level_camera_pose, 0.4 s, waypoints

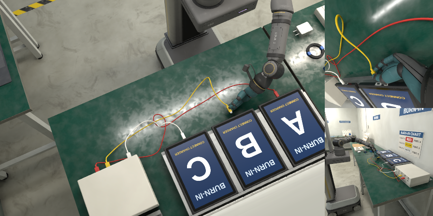R 186 1254 438, -76 5 -65, 1 100 6, 2, tips 13 33 104, 20 48 105, 5 47 105. Base. Camera 2081, -6 94 33, 100 7 0
R546813359424505435501600506002t500500500i500500500m500500500 B500500500

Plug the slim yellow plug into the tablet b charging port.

R546813356423513438506599513000t501510496i499494498m500494497
